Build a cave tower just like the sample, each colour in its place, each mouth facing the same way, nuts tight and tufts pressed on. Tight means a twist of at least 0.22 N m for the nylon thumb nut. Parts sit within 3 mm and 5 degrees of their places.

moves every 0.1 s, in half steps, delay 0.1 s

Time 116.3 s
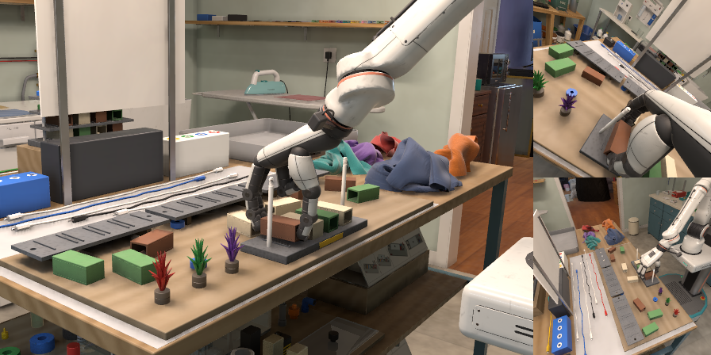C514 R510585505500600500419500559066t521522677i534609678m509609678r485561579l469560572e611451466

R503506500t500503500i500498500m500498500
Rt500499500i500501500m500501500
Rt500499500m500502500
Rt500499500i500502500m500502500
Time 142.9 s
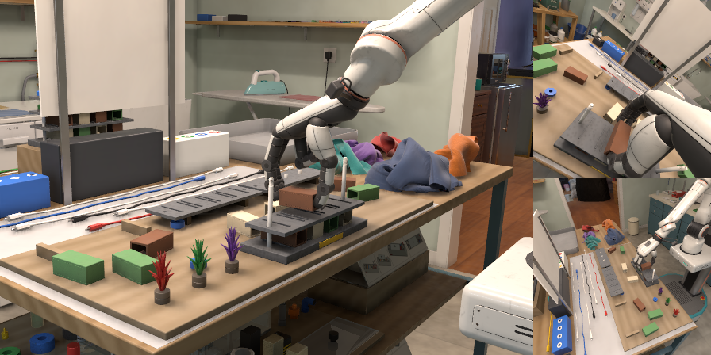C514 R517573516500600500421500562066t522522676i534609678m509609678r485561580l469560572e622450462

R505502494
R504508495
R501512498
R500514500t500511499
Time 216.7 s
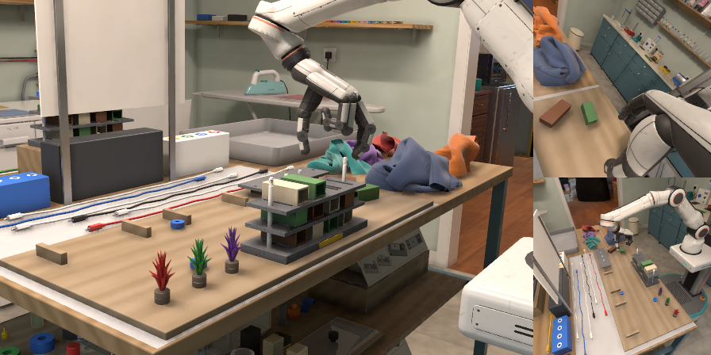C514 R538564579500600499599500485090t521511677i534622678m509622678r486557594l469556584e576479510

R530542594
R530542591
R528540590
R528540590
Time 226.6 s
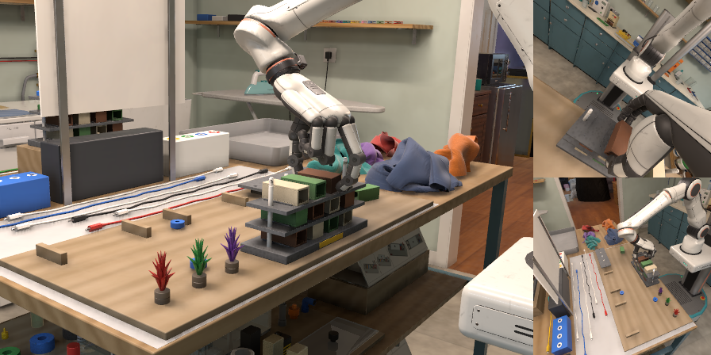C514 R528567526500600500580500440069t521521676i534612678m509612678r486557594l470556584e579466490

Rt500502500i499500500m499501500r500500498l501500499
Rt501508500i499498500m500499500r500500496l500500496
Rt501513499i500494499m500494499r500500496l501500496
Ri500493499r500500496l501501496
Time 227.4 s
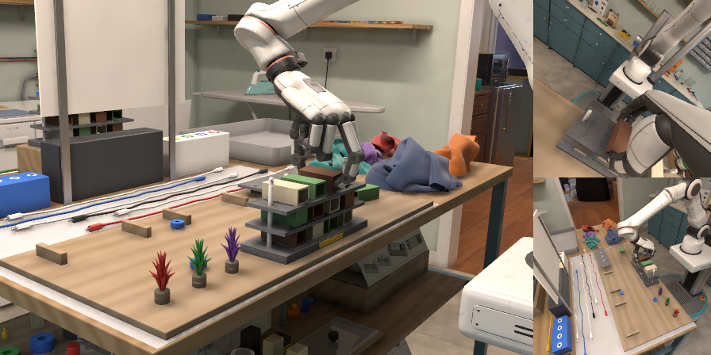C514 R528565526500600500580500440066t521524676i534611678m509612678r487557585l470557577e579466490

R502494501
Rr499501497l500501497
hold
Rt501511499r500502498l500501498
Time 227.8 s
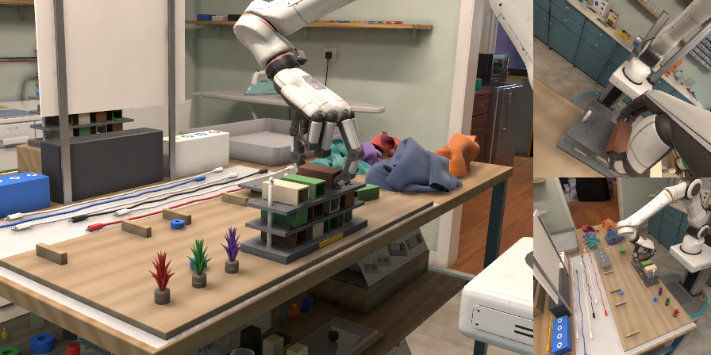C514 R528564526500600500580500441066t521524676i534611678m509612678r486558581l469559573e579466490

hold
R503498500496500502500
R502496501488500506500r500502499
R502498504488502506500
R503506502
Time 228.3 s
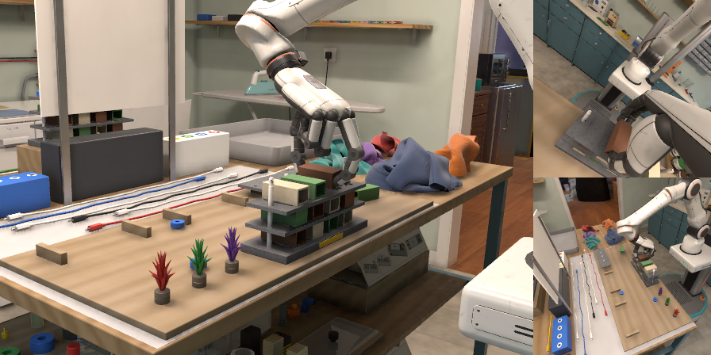C514 R527564526498600495580499440066t521524676i534611678m509612678r486560580l469559572e579466491

R501510498
R501510498
R503508500t501505500i499496500m500497500
Rt500499500i500499500m500499500
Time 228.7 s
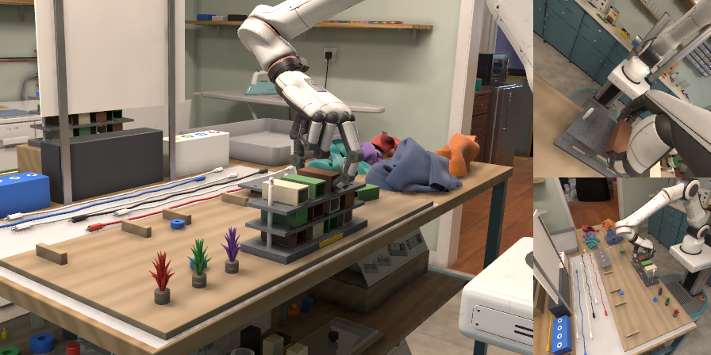C514 R527567526497600494580498440066t521524676i534611678m509612678r486561580l469559572e579467492

Ri500501500m500501500
Rt500499500i500502500m500502500
Rt500499500i500503500m500503500
Rt500498500i500503500m500503500
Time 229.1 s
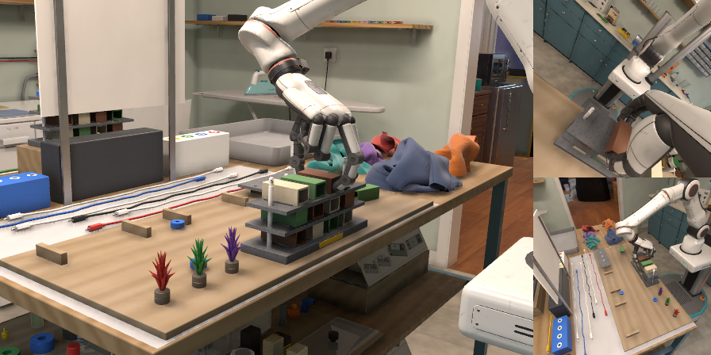C514 R527567526497600494580498440070t521522677i534613678m509614678r486561580l469559572e579467492

Rt500491500i500508500m500508500r500499502l501498504
Rt500490500r500497509l500498505
Rr500499507l501497505
Rr500499503l501499506
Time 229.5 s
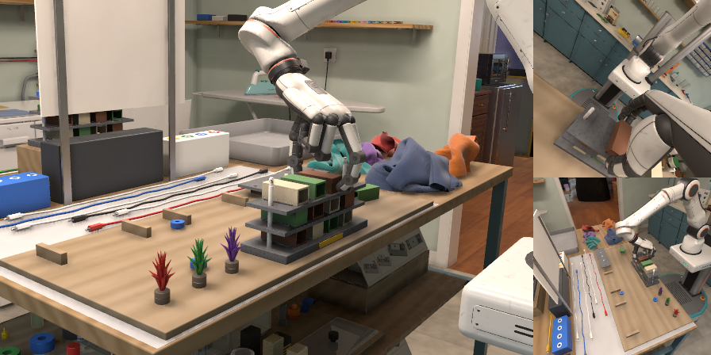C514 R527567526497600494580498440087t521513677i534621678m509621678r486558586l469557576e579467492

Rr500500503
Rl500500504
Rr500500503
Rr499500503l500500502
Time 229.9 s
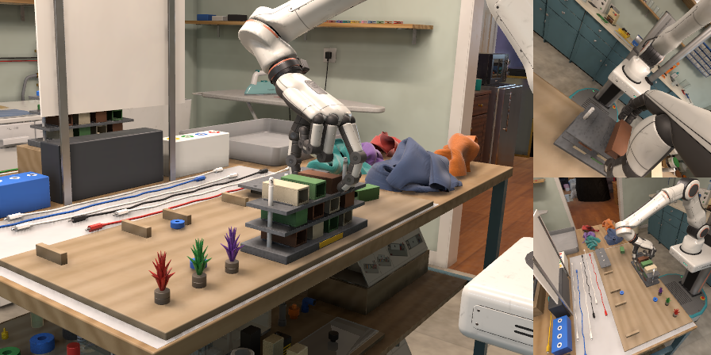C514 R527567526497600494580498440089t521511677i534621678m509622678r486558590l469556583e579467492

Rl501500502
Rr500499502
hold
R502486501r500499501
R503462502500498500500
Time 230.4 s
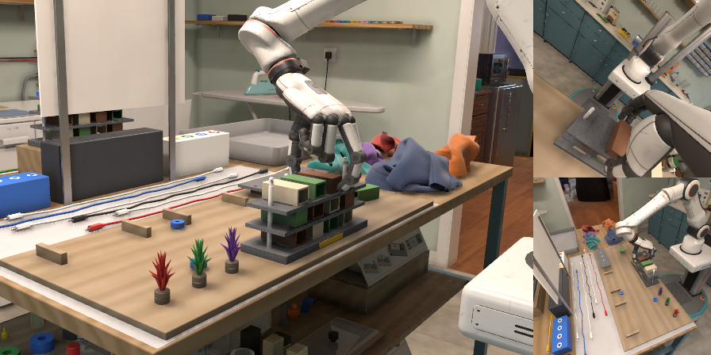C514 R527567526497600494580498440089t521511677i534621678m509622678r486558593l470556584e579466492

R507456510500494500500
R513470522501486498500
R520494537501478498500
R525508553503470500500
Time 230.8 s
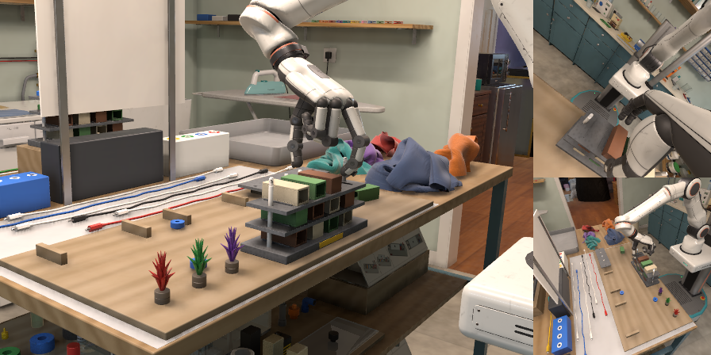C514 R529559530498600494584498446089t521511677i534622678m509622678r486557593l470556585e580466491

R531516563503464500500
R533518564504462498500
R534520565504460498500
R534520565504460498500
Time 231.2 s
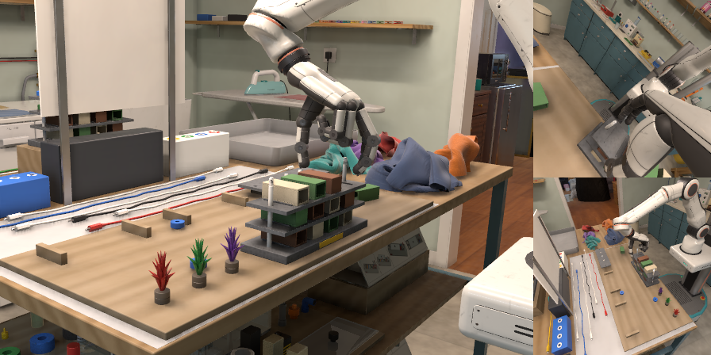C514 R535563544500600494596499471089t521511677i534622678m509622678r486557593l470556585e581466494

R534518565504462501500
R533518567504462501500
R533518567506462499500
R533520564504462501500
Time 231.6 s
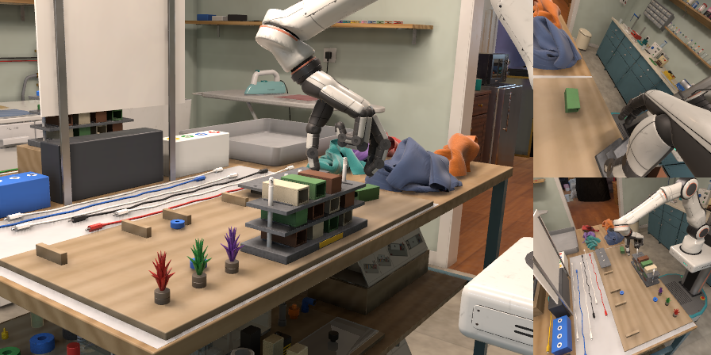C514 R543568559501600495600499500089t521511677i534622678m509622678r486557593l470556585e583466495

R533520564504462501500
R534520565504460501500
R533522564504462501500
R533520564506462502500
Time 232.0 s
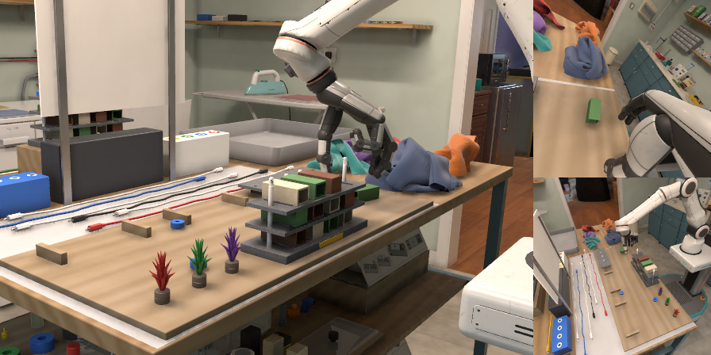C514 R549573573501600496595500530089t521511677i534622678m509622678r486557593l470556585e587465496

R533520567506462502500
R534520565504462501500
R532522561504464501500
R528522553505468504500
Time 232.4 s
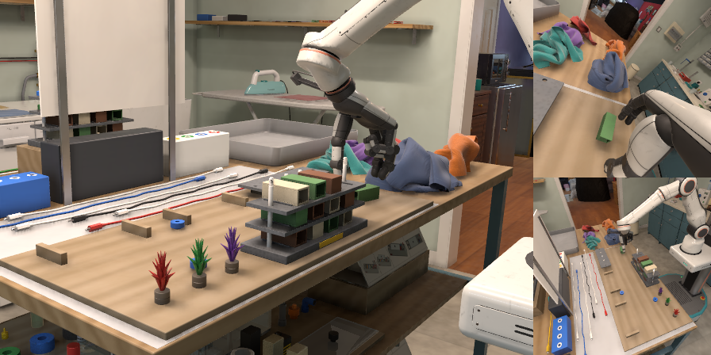C514 R556578588501600498583500556089t521511677i534622678m509622678r486557593l470556585e591464498

R520514537505478504500
R509504514504490501500
R502498501
hold
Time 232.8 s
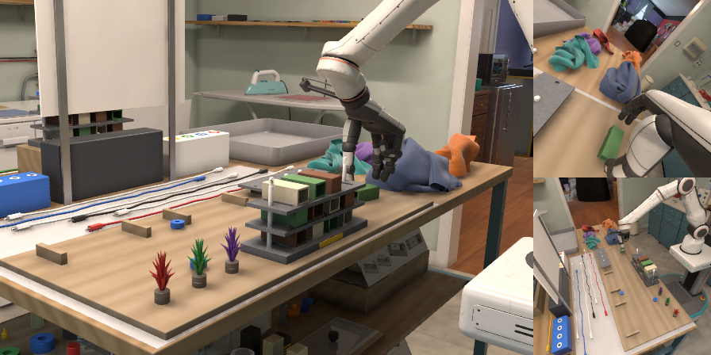C514 R559581594500600499574501567089t521511677i534622678m509622678r486557593l470556585e593463499

hold
R497520498
R495540496
R497540498
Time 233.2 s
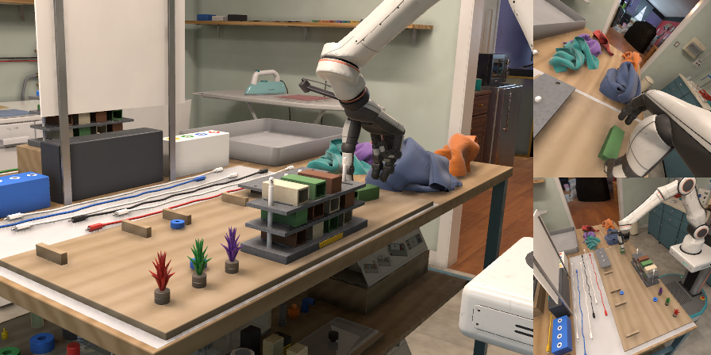C514 R559584594500600500575500567089t521511677i534622678m509622678r486557593l470556585e591465501

R498524499
R501510498
hold
hold
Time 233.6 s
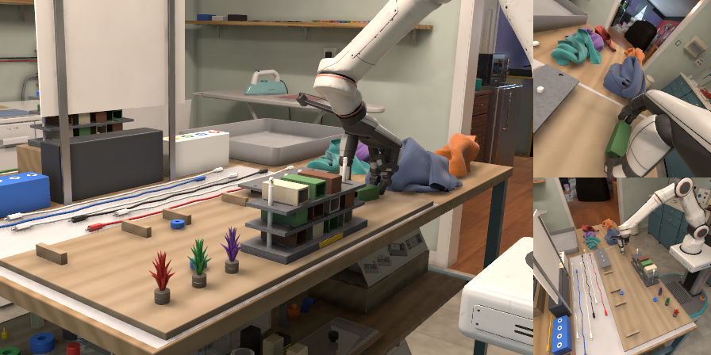C514 R558589594500600500575500567089t521511677i534622678m509622678r486557593l470556585e590466502

R501498498t500503500i500497500m500497500
Rt500509500i500492500m500492500
Rt500512500i500488500m500488500
Rt500511500i500489500m500489500
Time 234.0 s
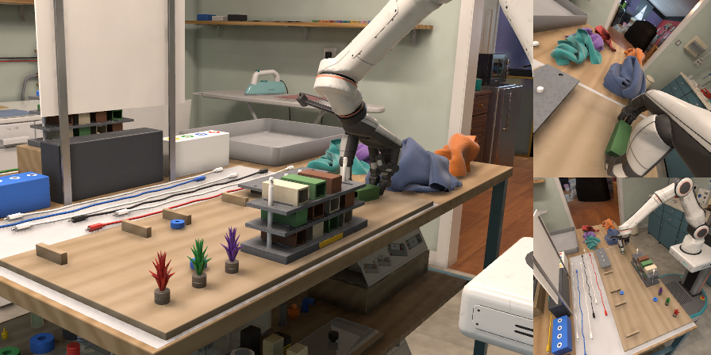C514 R558589594500600500575500567073t521519677i534614678m509614678r486557593l470556585e590466502

Rt500501500i500499500m500499500
Rt500506499i499499499m500499499r500500497l500500497
Rt501512499i499497500m500497499r500500496l501500496
Ri499495500m500495499r500500496
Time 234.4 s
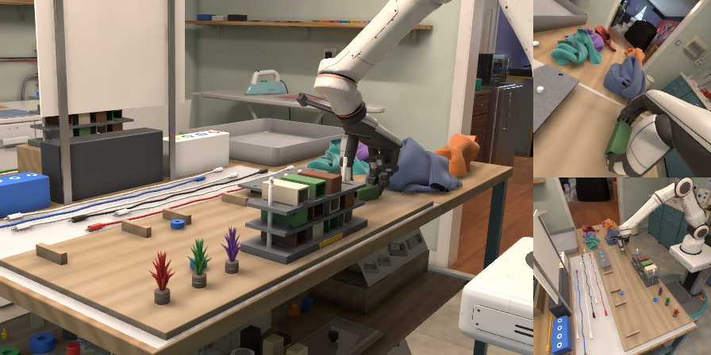C514 R558589594500600500575500567068t521523676i533612678m509612678r486557591l470556582e590466502

Rt501511499i500492500m499492499r500500496l501501496
R501490498i500491499r500501496
R501482498t500511499r500501496l501501497
R503470500r500501496l500501497
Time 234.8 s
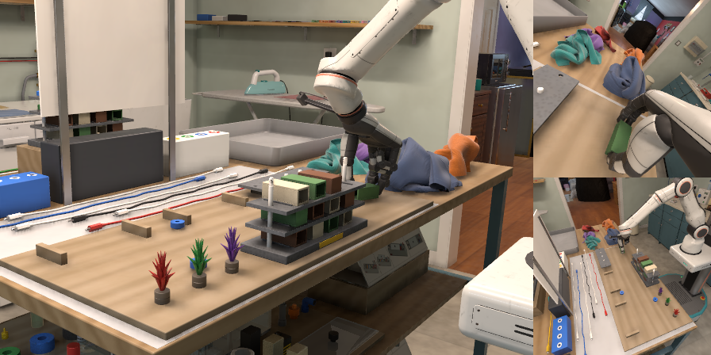C514 R558587594500600500575500567066t522523676i534610678m509610678r486558586l470557578e590465501

R503464500t500512499r500501496l500501497
R501474498
R501490498r500501497l500501497
hold
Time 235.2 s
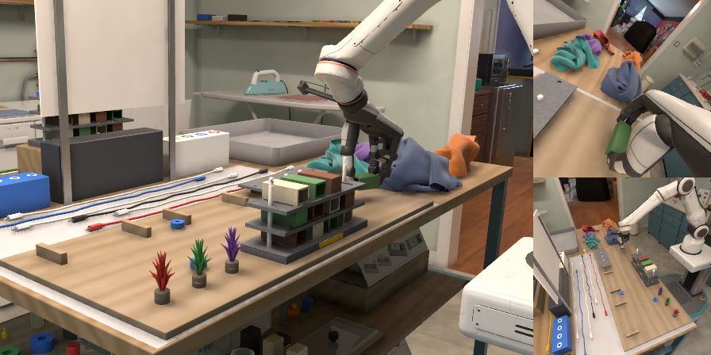C514 R558582594500600500575500567066t521523676i534610678m509610678r486559582l469558574e592464500

Rr499502498l500501498
R501496496500498500500
R497488488500490500500
R492478477500482500500
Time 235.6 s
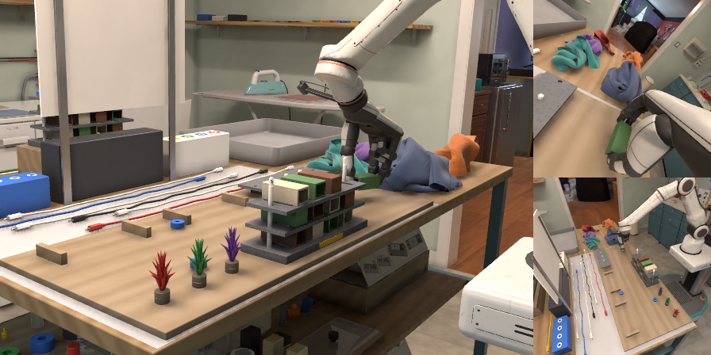C514 R558582593500600500572500569066t521523676i534610678m509610678r486560580l469559572e593463498

R487466468500474500500
R484462461500466500500
R484462458500464500500
R485462457500464500500
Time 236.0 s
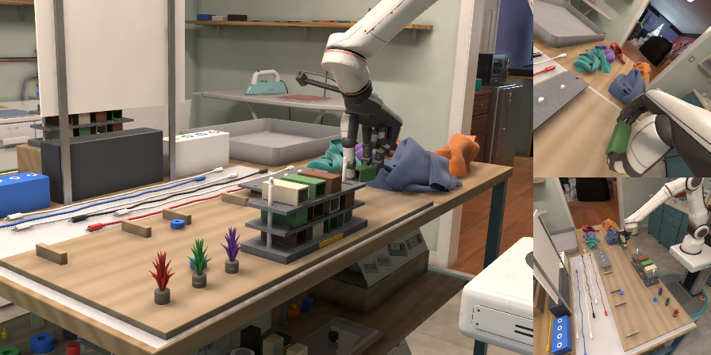C514 R554574585500600500554500584066t521523676i534610678m509610678r486560580l469559572e599457488

R484462458499464502500
R482462457499464502500
R484462458500464500500
R484462458500464500500
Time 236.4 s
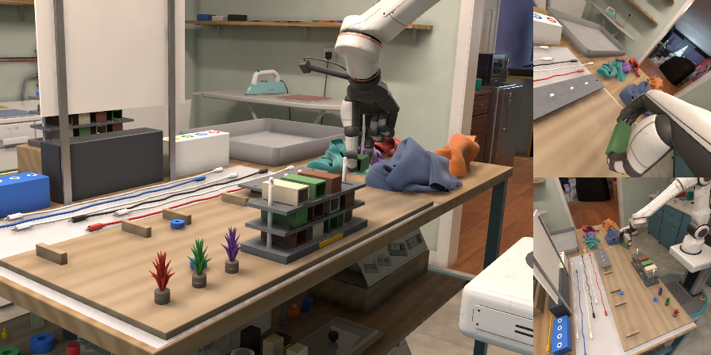C514 R550567576501600501528499596066t521523676i534610678m509610678r486560580l469559572e608452477

R485462457499464502500
R485464457499464502500
R484464458499464502500
R484464461497466500500
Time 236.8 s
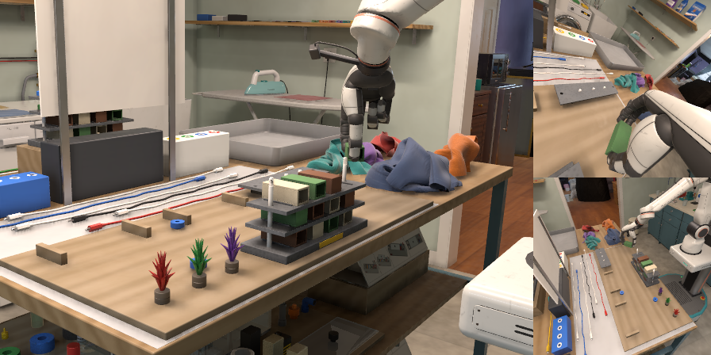C514 R547559567500600501500499600066t521523676i534610678m509610678r486560580l469559572e617450467

R484462458497464500500
R484464458499464502500
R484474458499464502500
R484486458497464500500
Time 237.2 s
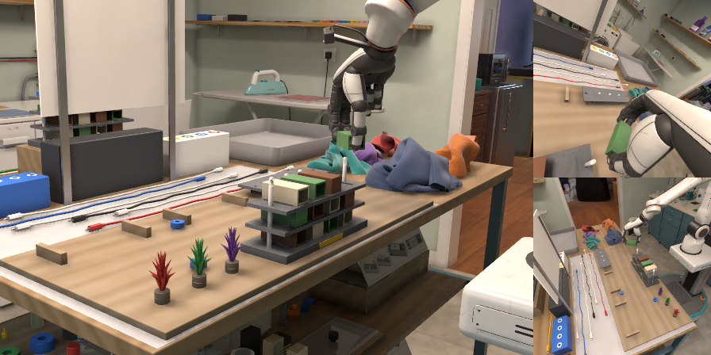C514 R543552557500600501473499596066t521523676i534610678m509610678r486560580l469559572e625450459

R482494460497464500500
R481498459499462502500
R481498459498464503500
R484500458496464502500
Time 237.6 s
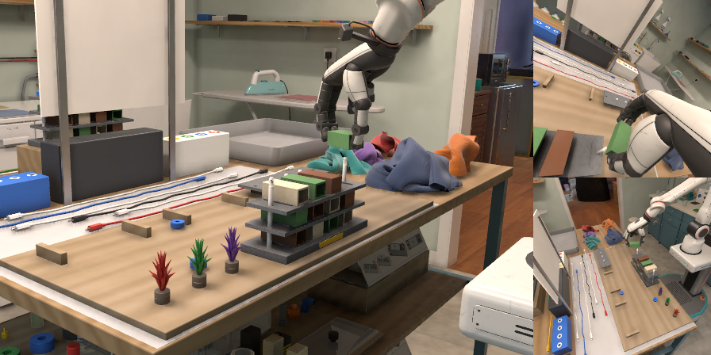C514 R539551548501600501447499585066t521523676i534610678m509610678r486560580l469559572e629451455

R484502458497464500500
R484506461499466502500
R485520467498472503500
R488536476496478502500
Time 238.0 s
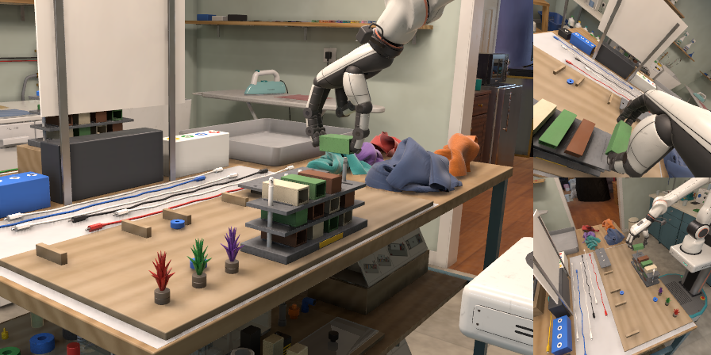C514 R535553540500600502427499568065t521523676i534610678m509610678r486560580l469559572e631451453

R492550484496486502500
R496550489498492503500
R499536494499496502500
R500518497
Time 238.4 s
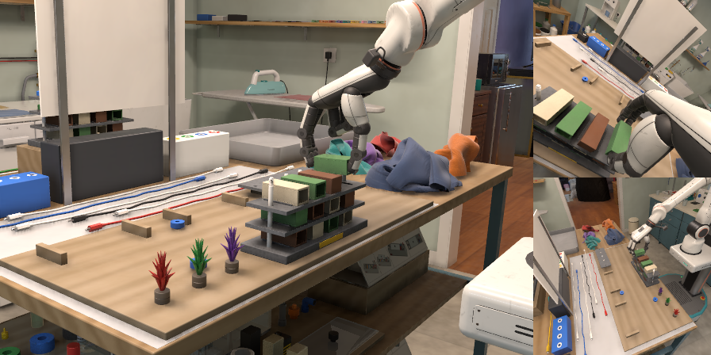C514 R534563537500600501422500562065t521523676i534610678m509610678r486560580l469559572e628451456

hold
hold
hold
R501504496499496502500
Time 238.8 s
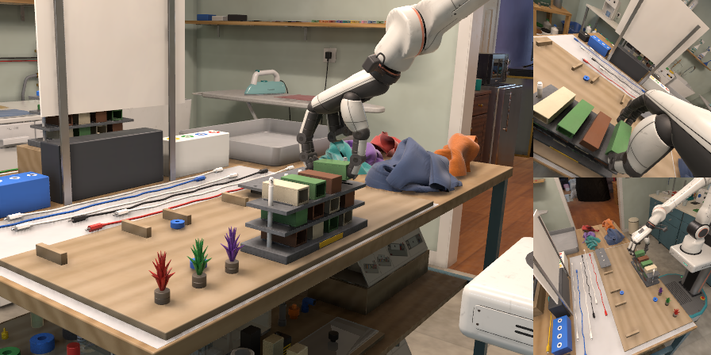C514 R534564537500600500422500562065t521523676i534610678m509610678r486560580l469559572e627450456

R499510492500494500500
R499514494500496500500
R498514499
R500512500
